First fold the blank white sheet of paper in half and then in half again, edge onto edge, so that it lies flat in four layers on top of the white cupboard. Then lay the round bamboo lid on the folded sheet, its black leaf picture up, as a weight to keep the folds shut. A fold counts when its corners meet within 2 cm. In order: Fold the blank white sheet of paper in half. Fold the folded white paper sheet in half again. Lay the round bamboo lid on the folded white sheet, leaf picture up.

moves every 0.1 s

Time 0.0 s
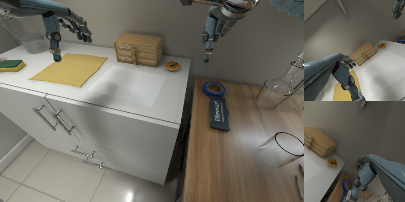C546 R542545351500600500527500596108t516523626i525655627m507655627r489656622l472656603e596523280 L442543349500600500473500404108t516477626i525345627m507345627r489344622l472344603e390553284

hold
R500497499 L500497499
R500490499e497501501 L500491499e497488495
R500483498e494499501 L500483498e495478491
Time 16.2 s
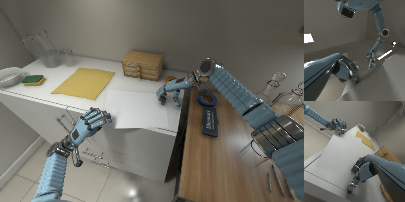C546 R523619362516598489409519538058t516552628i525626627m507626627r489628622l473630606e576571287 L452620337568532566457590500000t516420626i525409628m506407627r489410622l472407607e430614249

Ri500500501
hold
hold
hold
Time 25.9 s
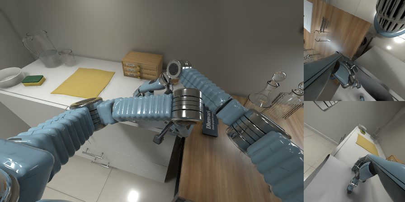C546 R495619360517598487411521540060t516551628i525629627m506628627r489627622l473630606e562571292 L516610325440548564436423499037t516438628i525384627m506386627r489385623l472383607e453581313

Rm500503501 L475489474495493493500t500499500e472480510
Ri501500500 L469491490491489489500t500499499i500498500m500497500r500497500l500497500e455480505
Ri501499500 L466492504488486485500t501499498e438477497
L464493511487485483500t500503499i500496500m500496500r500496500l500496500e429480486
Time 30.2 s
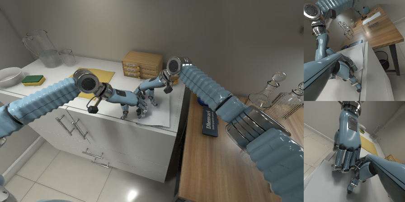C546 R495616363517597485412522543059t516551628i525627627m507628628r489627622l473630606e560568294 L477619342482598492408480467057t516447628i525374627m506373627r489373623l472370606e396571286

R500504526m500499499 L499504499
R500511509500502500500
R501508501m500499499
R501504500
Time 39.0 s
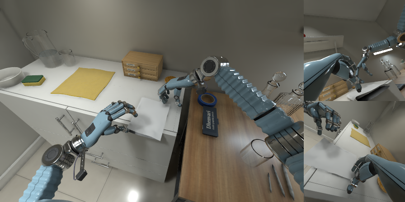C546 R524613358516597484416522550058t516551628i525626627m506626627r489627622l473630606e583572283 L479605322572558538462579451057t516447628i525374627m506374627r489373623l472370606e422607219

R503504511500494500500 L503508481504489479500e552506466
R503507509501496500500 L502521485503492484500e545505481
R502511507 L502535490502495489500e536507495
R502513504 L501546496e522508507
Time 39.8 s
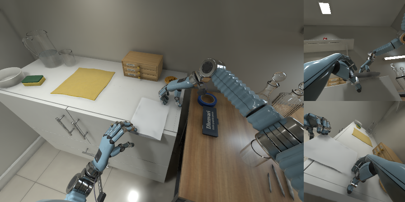C546 R525619362516598485413521545058t516551628i525626627m506626627r489627622l473630606e578571286 L480623317578540549486586452057t516447628i525374627m506374627r489373623l472370606e444612212

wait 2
R500501500
R500503500
R501504499m501501500
R501505499i500500501
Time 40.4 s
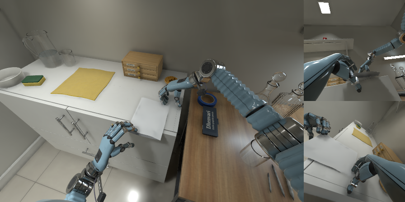C546 R525619362516598485413521545057t516551628i525626627m506625627r489627622l473630606e578572286 L480623317578540548486586451057t516447628i525374627m506374627r489373623l472370606e444612212

R501505499
Ri500501501m500502501
hold
Rm500503501
hold
R501506499 L502500503t500499500i500501500r500506500l500506500
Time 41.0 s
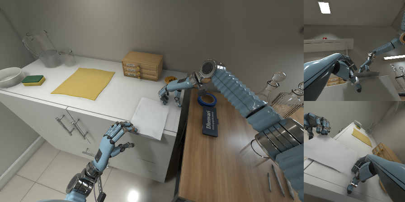C546 R525619362515598486413520546057t516551628i525626627m507625627r489627622l473630606e578572286 L480623317578540548486586451057t516447628i525374627m506374627r489373623l472370606e444612212

L506501509t500497500i500502500m500501500
L510502513t500495500i500505500m500505500
Ri500502501m500503501 L511503514i500505500l500501500
L511502514t500496499i500505500m500505500r500503500l500503500
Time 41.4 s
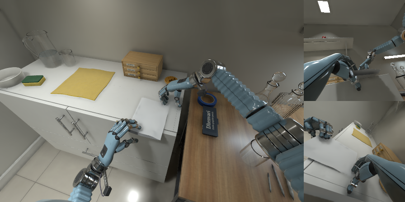C546 R525619362515598486413520546058t516551628i525626627m507625627r489627622l473630606e578572286 L484624323578540548486586452048t516443628i525378627m506378627r489379623l473376606e446613217

R501507499m499504501 L511502514t500499500i501500500m501500500r500504500l500504500
L509501512t500498500i500501500m500501500r500505500l500505500
R501506499 L505499508t500496500i500504500m500504500
Ri500502501m500504502 L502497505t500489501i500512500m500512500r500512500l500512500
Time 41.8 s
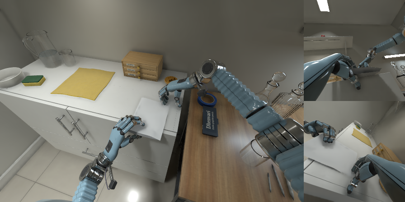C546 R525619362515598486413520546058t516551628i525626627m506626627r489627622l473630606e578572286 L487624327578540548486586452044t516440628i525380627m506380627r489384623l473381606e447615221

L500496502t500489500i500512500m500512500
R501507499 L500493501t500496501i500505500m500505500r500505500l500505500
R501507499i500502501 L500489501t500495499i500505500m500505500r500505500l500505500
L500490501t500495498i500505500m500505500r500505500l500505500
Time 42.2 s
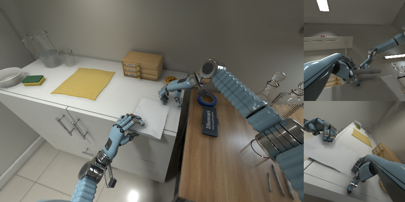C546 R525619362515598486413519546058t516551628i525626628m506626627r489627622l473630606e579572286 L488620327578540548485586451021t516430628i525392628m507392627r489395623l473392606e447615220

L500495500
Li500505500m500505500r500505500l500505500
Li500505500m500505500r500505500l500505500
Rm501504501 Li500506500m500505500r500505500l500505500
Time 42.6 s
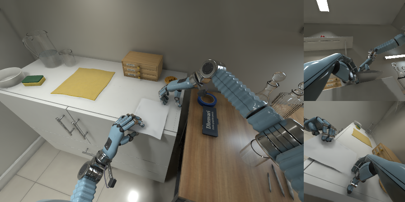C546 R525619362515598486413519546058t516551628i525626628m506626627r489627622l473630606e579572286 L488620327578540548486586451010t516424627i525398628m507398627r489400623l473398606e447614220

Lt500498500i500506500m500505500r500505500l500505500
Ri500503500 L500500501t500495500i500506500m500505500r500505500l500505500
R501506499 Li500506500m500505500r500505500l500505500
Lt500501500i500506500m500505500r500505500l500504500
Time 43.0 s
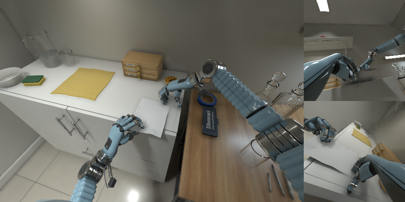C546 R525619362515598486413520546059t516551628i525627627m507627627r489627622l473630606e579572286 L488620327578540548486586451000t516421627i525406628m507405627r489407623l473405606e447614220

Ri500502500 Lt500496499i500505500m500505500
R500507499 Lt500494498m500505500
Rm500503501
Ri500501500 Lt500496499i499503499m500501500
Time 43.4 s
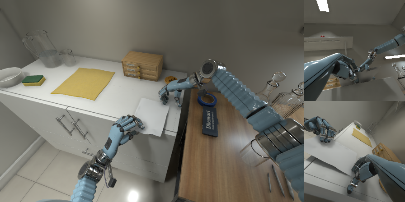C546 R525619362515598486413520546059t516551628i525627627m507627627r489627622l473630606e579572286 L488620327578540548486586452000t516422627i526408628m507408627r489409623l473407606e447614220

Lt500494498i498505498
Lt501492497i498506498m500502499
R501506499
hold
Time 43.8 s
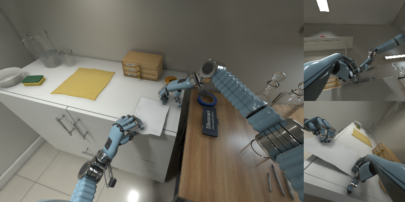C546 R525619362515598486413520546059t516551628i525627627m507626627r489627622l473630606e579572286 L488620327578540548486586452000t516422627i525410627m507408627r489409623l473407606e447615220

R501507499
Ri500500501
hold
L499499501499500500500e494499499
L500493502493500502500e484496493
L500487504486500504500e468491489
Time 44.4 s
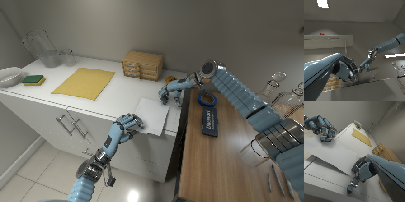C546 R525619362515598486413519546058t516551628i525627627m507626627r489627622l473630606e579572286 L488618328577545545484582445000t516422627i525410627m507408627r489410623l473407606e444614219

L501484506483500505500e452487494
Ri499500501 L502484508483500505500e442484505
L503484510483500505500
L504484512483500505500
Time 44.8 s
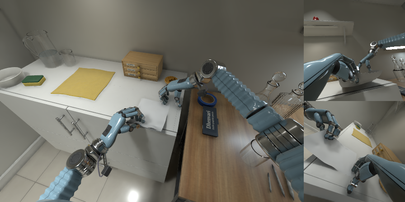C546 R525619362515598486413519546058t516551628i524626627m506626627r489627622l473630606e579572286 L489612331573561530478563426000t516422627i525410627m507408627r489410623l473407606e419607222

L505484513485500504500
L505486514485500504500
L505488516484500504500e450434582
L505490518484500505500e471434578
